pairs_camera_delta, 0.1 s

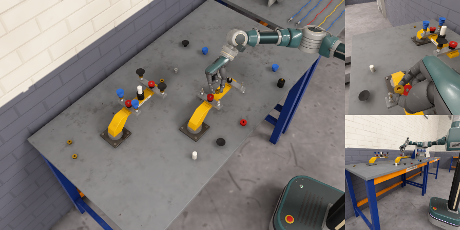R 185 -103 1440, 13 95 29, -98 16 -10, 5, tips 16 33 125, 15 62 126, 7 45 62, -10 43 56, -22 42 51. Base. Camera 2155, -2 -58 -82

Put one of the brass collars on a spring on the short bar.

position x=+2 y=+5 z=-1 rotation rx=-0.1 ry=-0.8 rz=+0.6 grip=-5 thumb thumb_x=+1 thumb_y=+10 thumb_z=-3 index index_x=+1 index_y=-10 index_z=-3 middle middle_x=+0 middle_y=+0 middle_z=+0 ring ring_x=+0 ring_y=-1 ring_z=+0 little little_x=+1 little_y=+0 little_z=+1 | base forward=+0 left=+0 turn_left=+0.0
